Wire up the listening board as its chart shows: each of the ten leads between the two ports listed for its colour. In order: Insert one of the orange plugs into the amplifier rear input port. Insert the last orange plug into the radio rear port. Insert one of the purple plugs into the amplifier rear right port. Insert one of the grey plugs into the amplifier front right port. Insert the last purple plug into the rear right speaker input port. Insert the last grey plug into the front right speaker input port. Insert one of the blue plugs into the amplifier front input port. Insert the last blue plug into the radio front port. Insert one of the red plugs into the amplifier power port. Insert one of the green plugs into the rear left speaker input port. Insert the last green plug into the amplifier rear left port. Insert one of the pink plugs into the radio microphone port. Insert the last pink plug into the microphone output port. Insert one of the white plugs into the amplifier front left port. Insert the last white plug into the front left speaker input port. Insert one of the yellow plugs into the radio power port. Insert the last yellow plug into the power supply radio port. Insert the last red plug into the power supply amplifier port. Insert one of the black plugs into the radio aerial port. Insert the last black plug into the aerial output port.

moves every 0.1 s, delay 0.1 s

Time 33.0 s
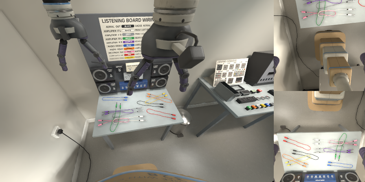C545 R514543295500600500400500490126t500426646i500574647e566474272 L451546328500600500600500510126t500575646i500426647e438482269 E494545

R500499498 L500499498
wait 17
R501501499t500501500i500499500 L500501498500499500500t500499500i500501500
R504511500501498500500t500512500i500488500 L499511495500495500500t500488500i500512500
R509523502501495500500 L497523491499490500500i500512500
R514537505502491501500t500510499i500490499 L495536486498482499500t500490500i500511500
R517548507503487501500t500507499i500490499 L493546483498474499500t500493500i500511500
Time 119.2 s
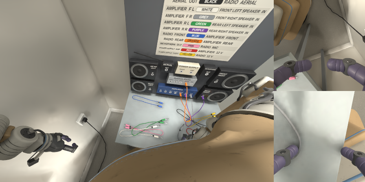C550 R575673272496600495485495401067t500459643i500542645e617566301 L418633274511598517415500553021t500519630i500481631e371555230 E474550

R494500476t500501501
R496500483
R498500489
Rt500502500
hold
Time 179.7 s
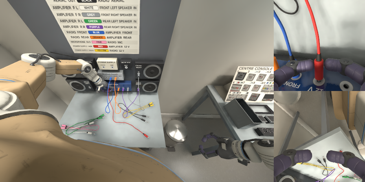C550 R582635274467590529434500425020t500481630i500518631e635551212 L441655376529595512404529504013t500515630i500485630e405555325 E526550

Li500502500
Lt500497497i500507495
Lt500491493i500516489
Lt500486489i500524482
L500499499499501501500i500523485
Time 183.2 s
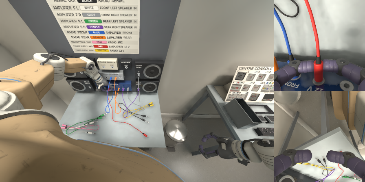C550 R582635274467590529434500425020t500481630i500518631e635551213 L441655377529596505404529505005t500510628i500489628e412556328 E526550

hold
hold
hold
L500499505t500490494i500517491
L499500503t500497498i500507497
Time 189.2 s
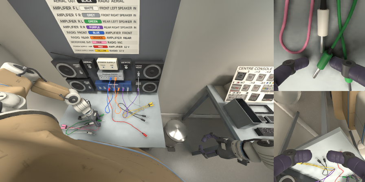C550 R582635274467590529434500425020t500481630i500518631e634551213 L428676319516599498464508593029t500523635i500477639e389558312 E526550

L495504502505500502500t500502500i500505497
L496503502504499502500t500492493i500515485
Lt500478488i500525483
L499501500t500498497i500497498
Li500489504
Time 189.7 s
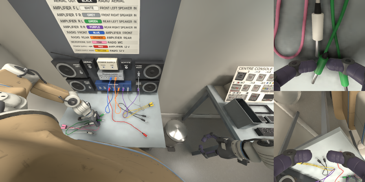C550 R582635274467590529434500425020t500481630i500518631e635551212 L427677320513599504464501593008t500515629i500491627e389559312 E526550

Lt500506500i500488504
L500499499500501500500t500504501i500495502
L500500500501503500500t500503501
L499501502501505500500t500499501i500501500
L499503501t500495499i500504498
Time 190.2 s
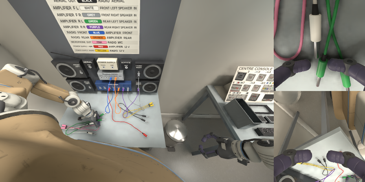C550 R582635274467590529434500425020t500481630i500518631e635551212 L427678320513599505466500594024t500520630i500480631e389559312 E526550

L500504500t500492498i500508497
Lt500490496i500513494
L500502499t500487493i500519489
Lt500487493i500519488
Lt500487494i500518489
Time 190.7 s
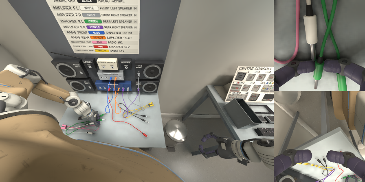C550 R582635274467590529434500425020t500481630i500518631e635551212 L426679321513599505468499595008t500512627i500488627e390560312 E526550

Lt500487494
L500496499t500487494i500519489
L500489499
L500479501t500487493i500521488
L500473502
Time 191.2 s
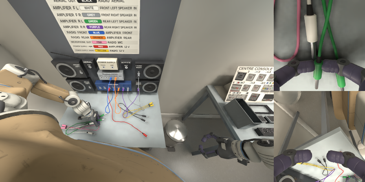C550 R582635274467590529434500425020t500481630i500518631e635551212 L426677321513599505468500595006t500510627i500487628e389559312 E526550

L500481501
hold
hold
hold
L497487503
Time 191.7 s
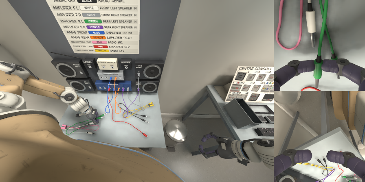C550 R582635274467590529434500425020t500481630i500518631e635551212 L427670322513599505468500595006t500510628i500487629e386554310 E526550

L493474508
L485466519500498500500
L477464529500494500500
L474469532499481499500
L474476533498469498500
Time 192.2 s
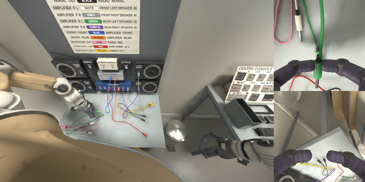C550 R582635274467590529434500425020t500481630i500518631e635551212 L420657330513599506464500593006t500510628i500488629e380546306 E526550

L477482531498464498500
L479486528498463498500
L481489526499463497500
L482492526500463497500
L482495527500463497500
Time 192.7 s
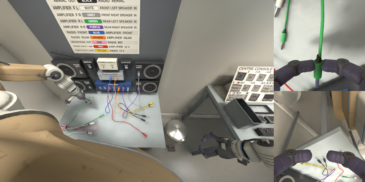C550 R582635274467590529434500425020t500481630i500518631e635551212 L408648347513599511415505553006t500510628i500487629e378543303 E526550

L483498528500464498500t500487492i500522486
L485505529501470498500e512505516
L488512528501478499500
L493513523501488500500
L496513514
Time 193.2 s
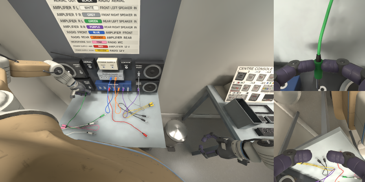C550 R582635274467590529434500425020t500481630i500518631e635551212 L399650363509598517401510495006t500510628i500488629e383545309 E526550

L499507506
hold
hold
hold
L501498504499504500500
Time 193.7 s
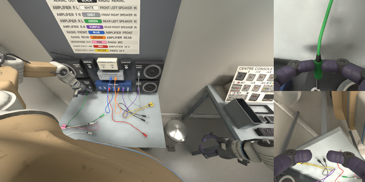C550 R582635274467590529434500425020t500481630i500518631e635551212 L398654367508598518401510492006t500510628i500488629e387548313 E526550

L502498508497507500500
L502498509
L501498509
R500499498 L500498510
L500498511
